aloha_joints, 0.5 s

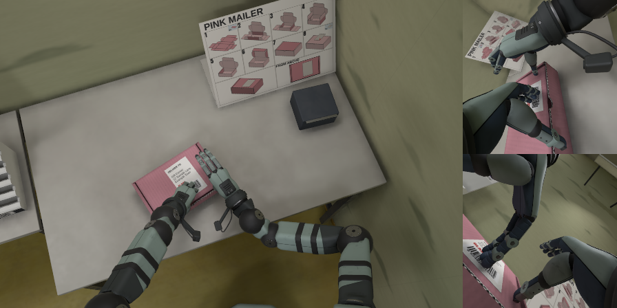R joints 47 42 96 97 -50 28 -136, 627 -146 919, 85 10 -52, 51 12 85, 81, tips 13 -10 103, 18 89 104, 4 89 105, -11 90 102. L joints 114 -2 41 80 18 -8 -48, 563 -52 883, 0 8 -100, -64 76 7, 81, tips 12 11 103, 18 -89 104, 3 -90 105, -11 -90 102. Torso joints 713. Base. Camera 258 -30 2143, 29 -15 -95, -46 -89 0
[1.986, -0.033, 0.708, 1.391, 0.307, -0.142, -0.832, 1.00, 0.012, 0.011, 0.103, 0.018, -0.089, 0.104, 0.003, -0.090, 0.105, -0.011, -0.090, 0.102, 0.820, 0.724, 1.679, 1.700, -0.875, 0.483, -2.378, 1.00, 0.013, -0.010, 0.103, 0.018, 0.089, 0.104, 0.004, 0.089, 0.105, -0.011, 0.090, 0.102, 0.713, 0.000, 0.000, 0.000]

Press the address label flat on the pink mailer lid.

[1.983, -0.025, 0.699, 1.382, 0.289, -0.168, -0.861, 1.00, 0.012, 0.010, 0.103, 0.018, -0.089, 0.104, 0.003, -0.090, 0.105, -0.011, -0.090, 0.102, 0.812, 0.718, 1.672, 1.689, -0.878, 0.477, -2.378, 1.00, 0.016, -0.026, 0.096, 0.018, 0.089, 0.104, 0.004, 0.090, 0.105, -0.011, 0.090, 0.102, 0.713, 0.000, 0.000, 0.000]
